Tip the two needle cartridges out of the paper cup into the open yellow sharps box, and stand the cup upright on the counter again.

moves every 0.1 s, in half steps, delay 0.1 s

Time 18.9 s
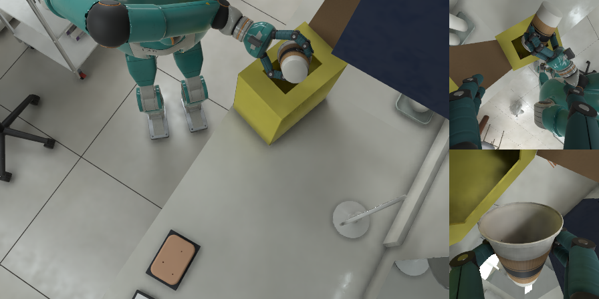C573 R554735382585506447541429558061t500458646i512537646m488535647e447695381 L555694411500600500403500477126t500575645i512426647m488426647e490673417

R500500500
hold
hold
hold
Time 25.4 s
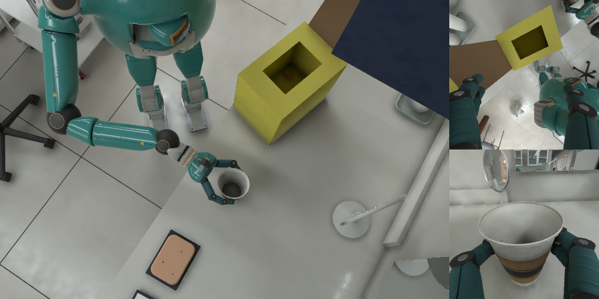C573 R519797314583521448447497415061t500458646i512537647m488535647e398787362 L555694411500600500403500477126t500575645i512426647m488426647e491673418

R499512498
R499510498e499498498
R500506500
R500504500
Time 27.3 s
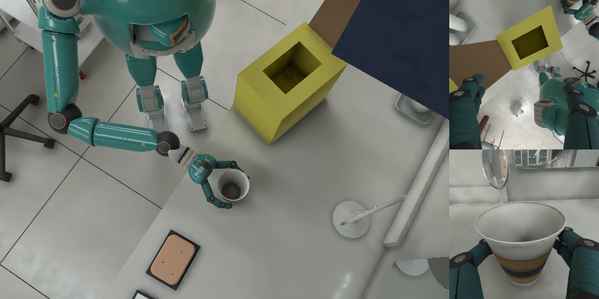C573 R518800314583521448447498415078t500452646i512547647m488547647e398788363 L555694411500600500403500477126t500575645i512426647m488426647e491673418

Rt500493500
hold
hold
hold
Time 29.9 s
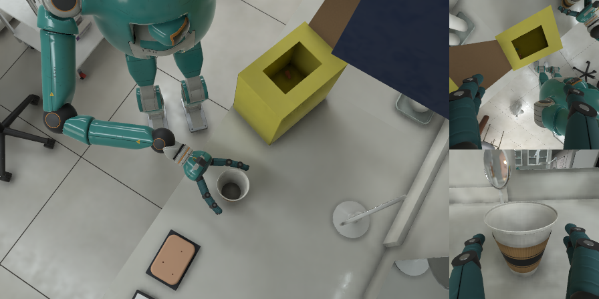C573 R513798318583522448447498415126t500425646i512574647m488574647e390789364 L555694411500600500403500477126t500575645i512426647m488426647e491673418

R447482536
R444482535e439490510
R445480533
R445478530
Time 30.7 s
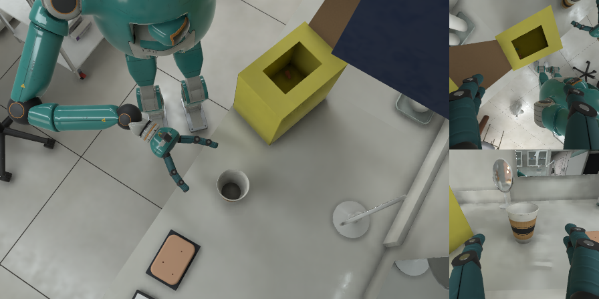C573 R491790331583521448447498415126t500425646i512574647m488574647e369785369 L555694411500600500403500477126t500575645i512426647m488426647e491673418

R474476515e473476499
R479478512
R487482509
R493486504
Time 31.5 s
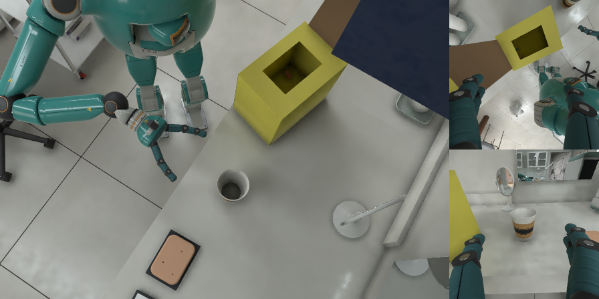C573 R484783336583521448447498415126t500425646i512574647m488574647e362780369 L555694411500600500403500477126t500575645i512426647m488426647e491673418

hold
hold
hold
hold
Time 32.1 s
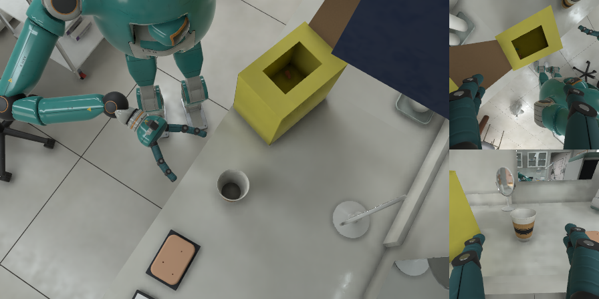C573 R484783336583521448447498415126t500425646i512574647m488574647e362780369 L555694411500600500403500477126t500575645i512426647m488426647e491673418

done
